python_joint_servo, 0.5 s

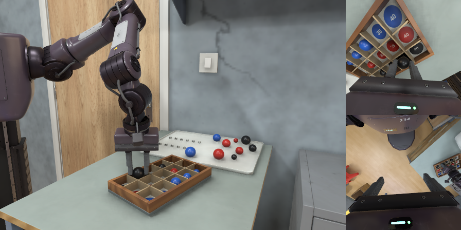R joints 158 11 -119 84 80 115 -42, 307 16 470, 0 0 -100, 0 100 0, 110. L joints -41 133 16 102 -63 27 -74, 417 407 50, -19 7 -98, -36 -93 0, 32. Torso joints 736. Base. Camera 1013 221 336, -88 43 -21, 44 90 1
right.servo_j([2.756, 0.189, -2.073, 1.458, 1.396, 2.004, -0.738])
right.gripper.move(0.110)
left.servo_j([-0.719, 2.318, 0.281, 1.787, -1.104, 0.475, -1.286])
left.gripper.move(0.032)
torso.move(0.736)
base.move(0.000, 0.000, 0.000)

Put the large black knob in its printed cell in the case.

left.gripper.move(0.047)
